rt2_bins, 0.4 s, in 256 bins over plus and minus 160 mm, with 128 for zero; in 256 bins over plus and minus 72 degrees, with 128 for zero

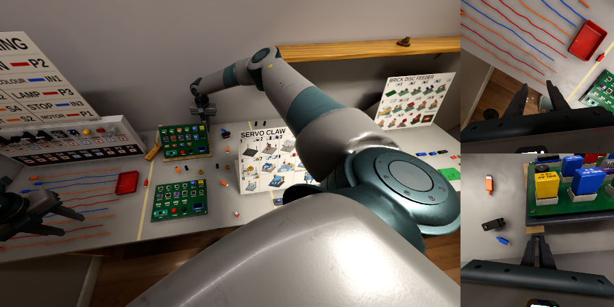R 741 -281 37, 0 0 -100, 62 78 0, 10. L 505 355 127, 0 0 -100, 27 -96 0, 50. Base. Head -33 54. Camera 118 -39 690, 49 -32 -81, -55 -84 0

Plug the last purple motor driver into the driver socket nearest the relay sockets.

0 127 130 162 127 126 132 254 128 128 128 128 128 128 156 128 128 128 128 128
